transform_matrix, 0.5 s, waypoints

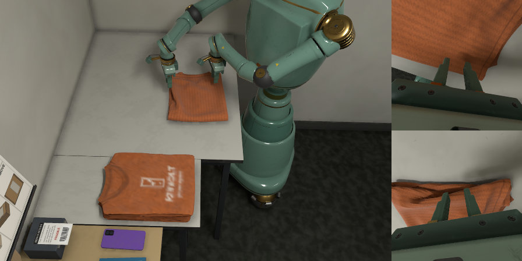R 455 -285 73, 2 5 -100, -41 -91 -5, 30. L 256 -183 69, -3 -4 -100, -41 -91 5, 30. Base. Camera 1192 818 1255, -42 -50 -76, -78 62 2
right matrix: 0.912 -0.409 0.022 0.455 -0.410 -0.911 0.048 -0.285 0.000 -0.053 -0.999 0.073; gripper: 0.030
left matrix: 0.912 -0.410 -0.025 0.256 -0.411 -0.911 -0.043 -0.183 -0.005 0.050 -0.999 0.069; gripper: 0.030
base: 0.000 0.000 0.000

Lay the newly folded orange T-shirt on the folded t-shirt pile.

right matrix: 0.912 -0.410 0.022 0.454 -0.410 -0.911 0.048 -0.285 0.000 -0.053 -0.999 0.073
left matrix: 0.911 -0.411 -0.025 0.255 -0.411 -0.910 -0.043 -0.183 -0.005 0.049 -0.999 0.069
base: 0.013 0.016 0.091
